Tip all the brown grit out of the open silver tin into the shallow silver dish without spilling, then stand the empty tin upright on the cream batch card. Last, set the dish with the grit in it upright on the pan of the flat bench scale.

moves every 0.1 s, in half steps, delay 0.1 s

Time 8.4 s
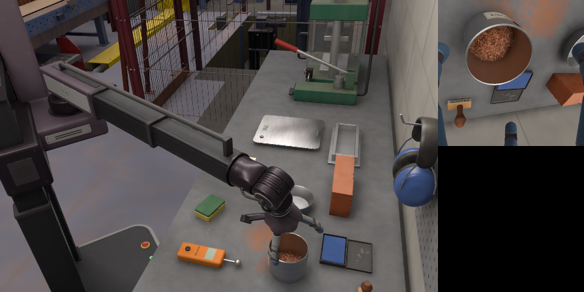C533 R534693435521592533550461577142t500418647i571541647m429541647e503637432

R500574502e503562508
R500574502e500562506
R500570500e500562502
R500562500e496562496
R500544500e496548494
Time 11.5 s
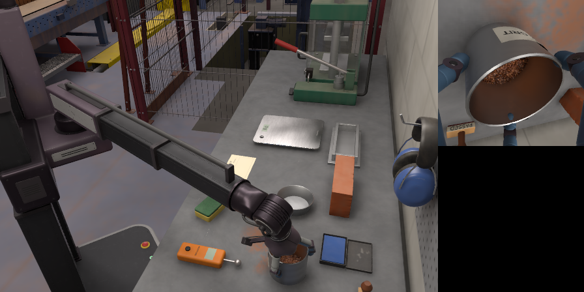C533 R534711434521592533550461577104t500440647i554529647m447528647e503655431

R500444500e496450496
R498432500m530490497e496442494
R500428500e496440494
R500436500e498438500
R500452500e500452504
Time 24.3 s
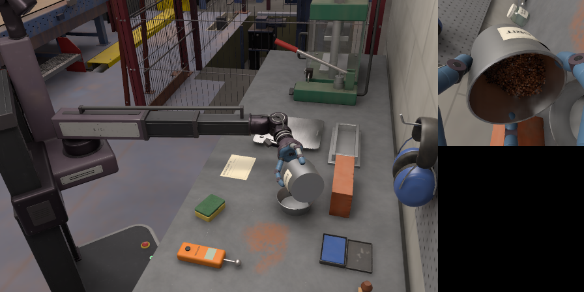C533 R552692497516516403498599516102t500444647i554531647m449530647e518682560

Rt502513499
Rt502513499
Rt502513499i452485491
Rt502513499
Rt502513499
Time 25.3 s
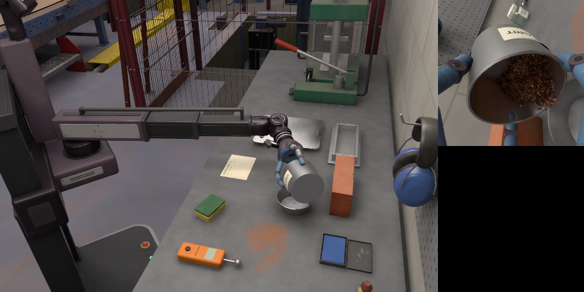C533 R552694497516516402497599516102t500444647i554532647m449530647e518684561

R500560500t502512500e500562500
R500546500t502512499e500550500
Rt502513499
R500510502t502512499
Rt502512499i452485491
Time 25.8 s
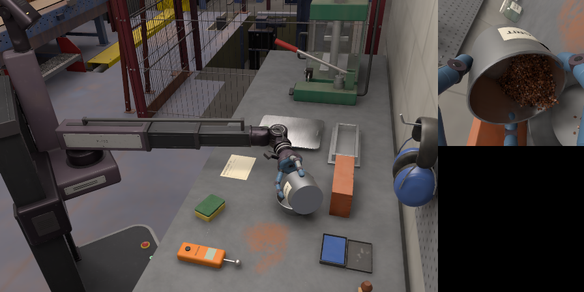C533 R553705497515516402497599515102t500445648i554532647m449530647e518695560

Rt502512499
Rt502512499
Rt502512499
Rt502512499
Rt502512499
Rt502512499
R500496500t502512499
R498494500496500498500t502512499
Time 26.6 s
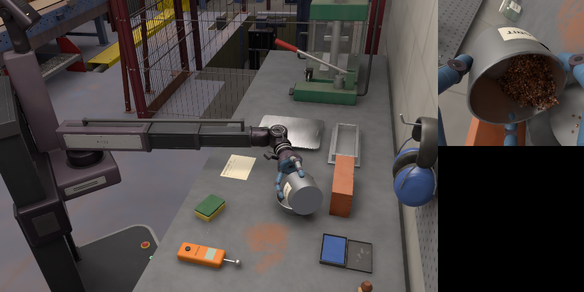C533 R553705497515516402497599516102t500445647i554532647m449530647e518695561

R498492502t502512499
R498490502496500498500t502512499
R500490502494500498500t502512500
R500488502t502512500
R500488502494500500500t502512499
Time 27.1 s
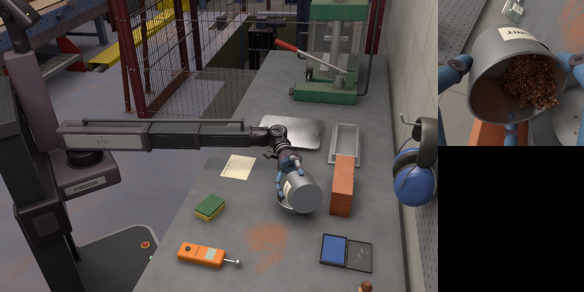C533 R552704498516514402498599514102t500445648i554532647m449530647e518695561

R500488504494500500500t502512499
R500488504t502512499
R500490502494500498500t502512499
R498488502t502512499
R498488502494500498500t502512499
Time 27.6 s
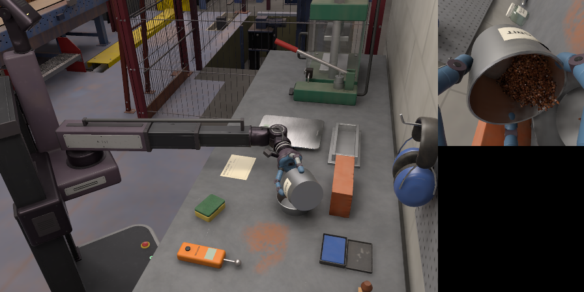C533 R552702498516510402498599510102t500445648i554532647m449530647e518695562

R500488504t502512499
R500488504494500498500t502512499
R500490502t502512499
R498490502494500500500t502512499
R498490502t502512499
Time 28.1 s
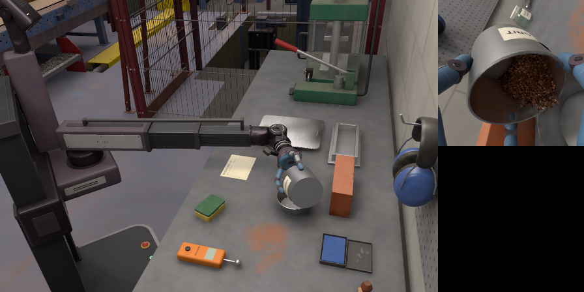C533 R552700499516507402499600507102t500445647i554532647m449530647e518695562

R498492502496500500500t502512499
R500492502t502512499
R500494500498500498500t502512499
R500496500t502512499
Rt502512499
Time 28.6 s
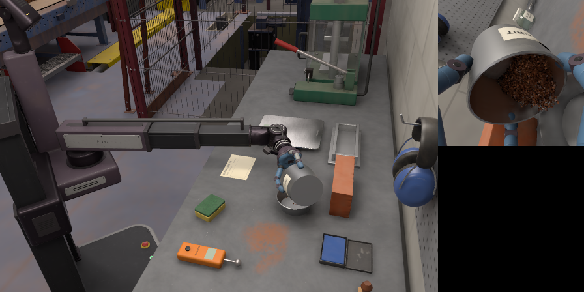C533 R552699499516505401499600505102t500445647i554532647m449530647e518695563

Rt502512499
Rt502512499
Rt502512499
Rt502512499m544487491
Rt502512499
Rt502512499i452485491
Rt502512499
Rt502512499
Rt502512499
Rt502512499
Rt502512499
Rt502512499
Rt502512499
R500504500t502512499e500506500
R500518500t502512499e500520500
R500532500t502512499e500534500
R500540500t502512499e500542500
R500532500t502512499e500534500
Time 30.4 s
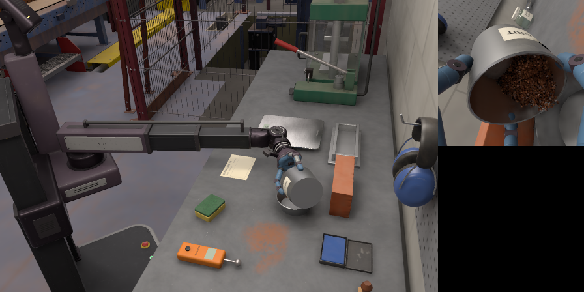C533 R552702499516505401500600505102t500445647i554533647m448530647e518698563

Rt502512499
Rt502512499
Rt502512499
Rt502512499
Rt502512499
Rt502512499
Rt502512499
R500498502498500500500t502512499
R500496502t502512499
R498494502t502512499
R498494500496500500500t502512499
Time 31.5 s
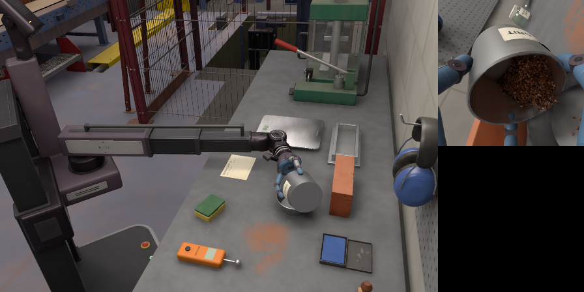C533 R552705499516505401500600505102t500445647i554533647m448530647e518702563

R498492500t502512499
R500490500496500498500t502512499
R500490500494500498500t502512499
R500488500t502512499
R500488500494500498500t502512499
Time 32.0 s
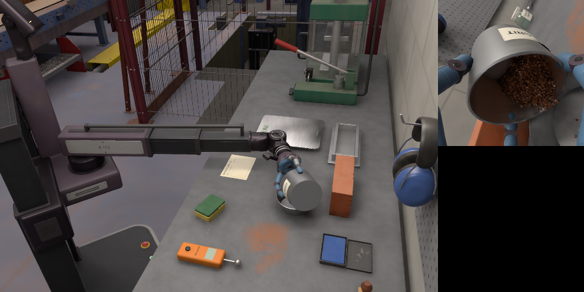C533 R552704499516503401500600503102t500445647i554533647m448530647e518702563

R500490500t502512499
R500490500494500500500t502512499
R500490500494500500500t502512499
R500490500t502512499
R500490500494500498500t502512499
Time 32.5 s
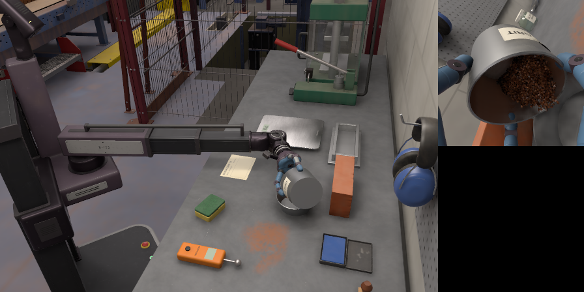C533 R552702499516500401500600500102t500445647i554533647m448530647e518702563

R500490500t502512499
R500490500494500498500t502512499
R500490500t502512499
R500492500t502512499
Rt502512499
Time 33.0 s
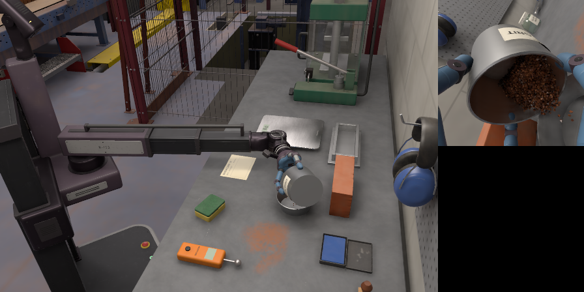C533 R552700499516498401501600498102t500445647i554533647m448530647e518702563

R500496500498500500500t502512499
Rt502512499
Rt502512499
Rt502512499
Rt502512499
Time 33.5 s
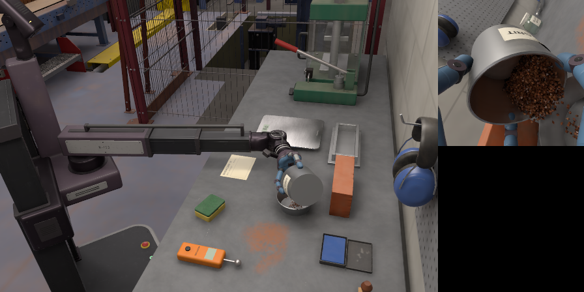C533 R552700499516497401501600497102t500445647i554533647m448530647e518702563

Rt502512499
Rt502512499
Rt502512499
Rt502512499
Rt502512499
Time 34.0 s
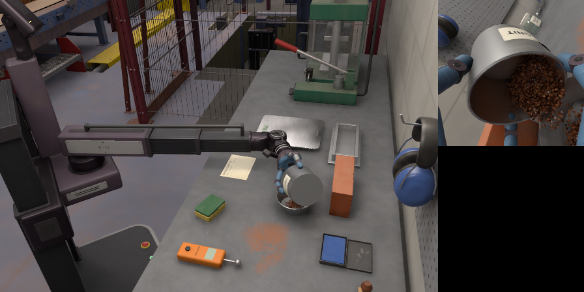C533 R552700499516497401501600497102t500445647i554533647m448530647e518702563

Rt502512499
Rt502512499
R500500500t502512499
R500510500t502512499e500512500
R500524500t502512499e500526500
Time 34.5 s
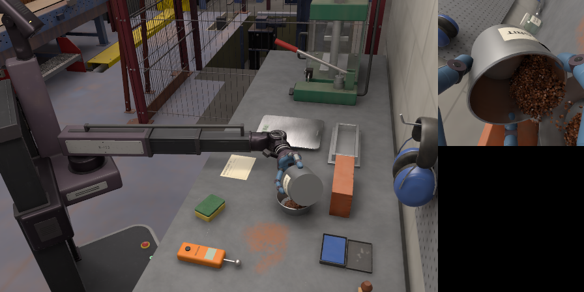C533 R552700499516497401501600497102t500445647i554533647m448530647e518702563

R500534500t502512499e500536500
R500532500t502512499e500534500
Rt502512499
Rt502512499
Rt502512499i453484491
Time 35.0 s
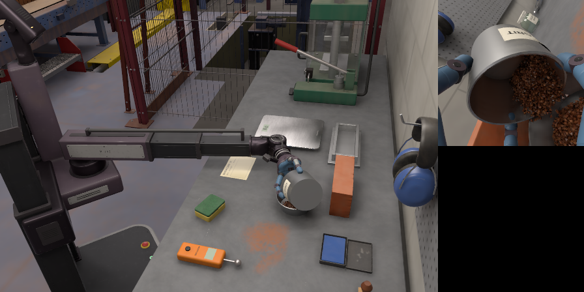C533 R552705499516496401501600497102t500445647i554533647m448530647e518707563

Rt502512499
Rt502512499
Rt502512499
Rt502512499
Rt502512499
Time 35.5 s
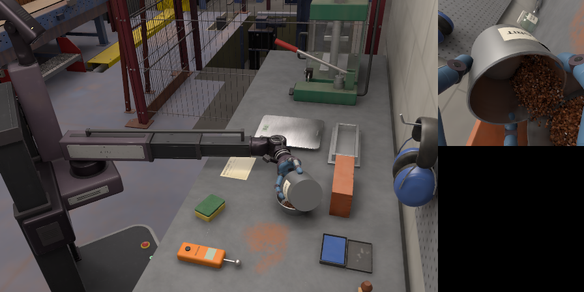C533 R552705499516496401501600497102t500445647i554532647m448530647e518708563

Rt502512499
R500496502t502512499
R500494502498500500500t502512499
R500492502t502512499
R500492502496500498500t502512499
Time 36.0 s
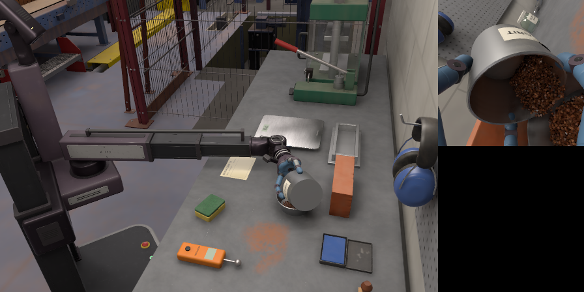C533 R552705499516496401501600496102t500445647i554532647m448530647e518708563

R498490502496500498500t502512499
R498490504494500498500t502512499
R498490504t502512499
R498488504496500500500t502512499
R498488504496500500500t502512499
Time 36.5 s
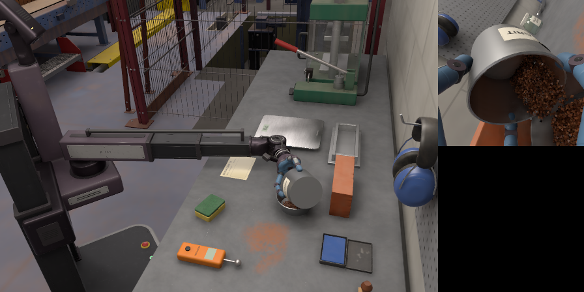C533 R552704500516493401501600493102t500445647i554532647m448530647e518708563

R498488502496500498500t502512499m544488491
R500490502494500498500t502512499
R500490502t502512499
R500490504494500498500t502512499
R498488504t502512499
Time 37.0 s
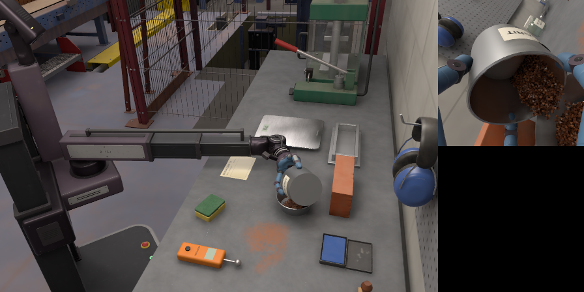C533 R552702500516490402502600491102t500445647i554532647m448530647e518708563

R498488504494500500500t502512499
R498490502494500500500t502512499
R498490502t502512499
R500492502496500498500t502512499
R500494502t502512499
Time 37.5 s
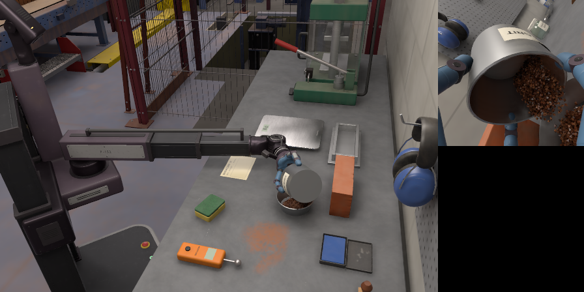C533 R552700501516488402502599488102t500445647i554532647m448530647e517707564

Rt502512499
R498496502498500500500t502512499
R498498500t502512499
Rt502512499
Rt502512499
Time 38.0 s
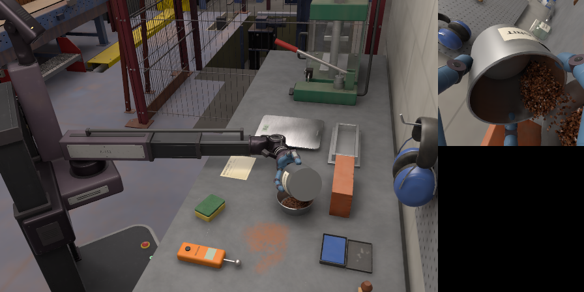C533 R552699501516486402502599486102t500445647i554532647m448530647e517707564

Rt502512499
Rt502512499
Rt502513499
Rt502513499
Rt502512499
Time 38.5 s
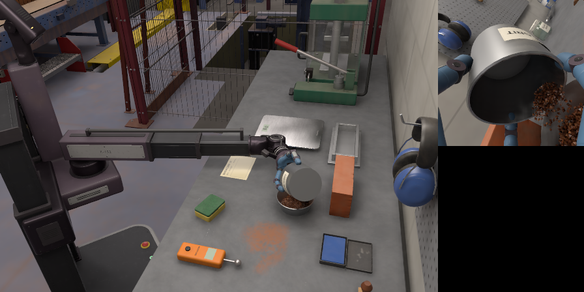C533 R552699501516486402502599486102t500445647i554532647m448530647e517707564

Rt502512499
Rt502513499
Rt502513499
R500506500t502513499e502508500
R500520500t502512499e502522500
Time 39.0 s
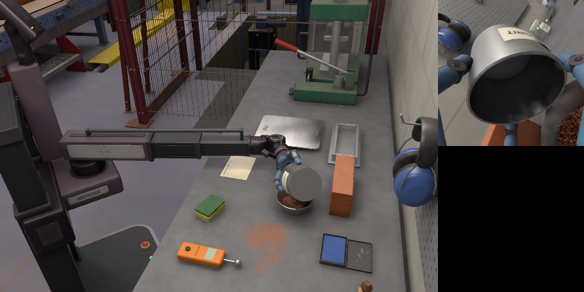C533 R552699501516486402502599486102t500445647i554532647m448530647e517707564

R500536500t502512499e502536500
R500540500t502513500e502542500
R500530500t502513500e502532500
R500516500t502513499
Rt502513499
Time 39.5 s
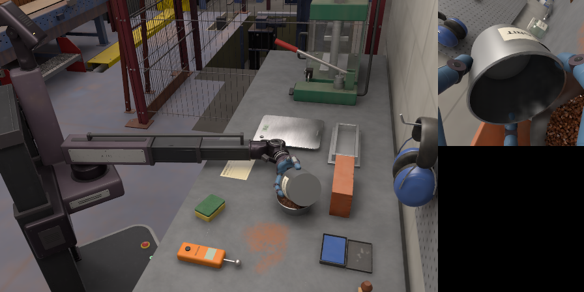C533 R552705501516486402502599486102t500445647i554532647m448530647e517713564

Rt502513499
Rt502512499
Rt502512499
Rt502512499
Rt502513499
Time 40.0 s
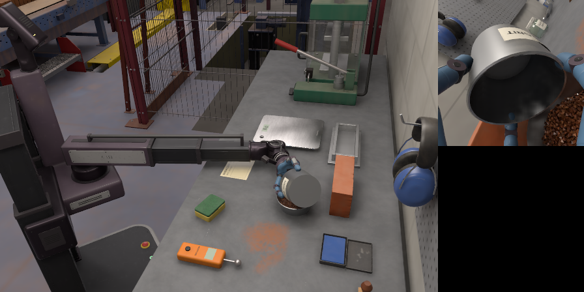C533 R552705501516486402502599486102t500445647i554532647m448530647e517714564

Rt502513499
Rt502513499
Rt502513499
Rt502513499
Rt502513499
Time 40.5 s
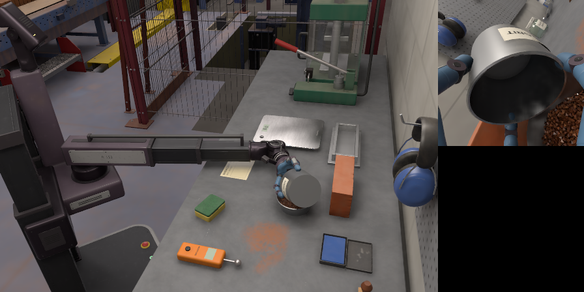C533 R552705501516486402502599486102t500445647i554532647m448530647e517714564

Rt502513499
Rt502513499
Rt502513499
R500498500t502513499
R500492500t502513499e502492500
R500482500t502513499e502484500
R500470500t502513499e502472500
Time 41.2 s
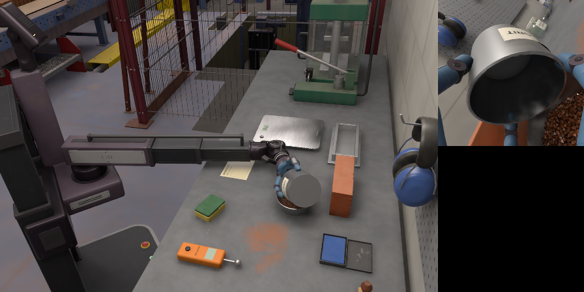C533 R552705501516486402502599486102t500445647i554532647m448530647e517714564

R500460500t502513499e502460500
R500450500t502513499e500452500
R500440500t502513499e500446500
R500432500t502513499e502442500
R500426500t502513499e502440500
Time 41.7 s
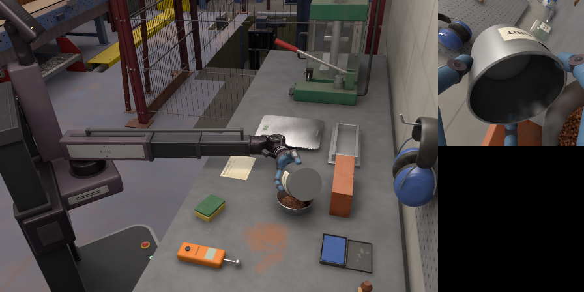C533 R552697501516486402502599486102t500445647i554532647m448530647e517706564

R500426500t502513499e502438500
R500428500t502513499e500438500
R500432500t502513499e500438500
R500434500t502513499e500438500
R500434500t502513499e500438500
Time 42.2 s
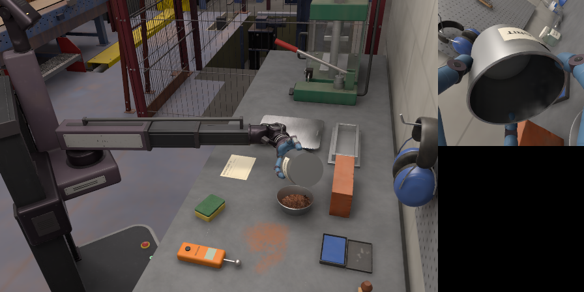C533 R552684501516484402503599485102t500445647i554532647m448530647e517694564

R500434500t502513499e500438500
R500434500t502513499e500438500
R500432500t502513499e500438500
R500432500t502513499e500438500
R500432500t502513499e500438500
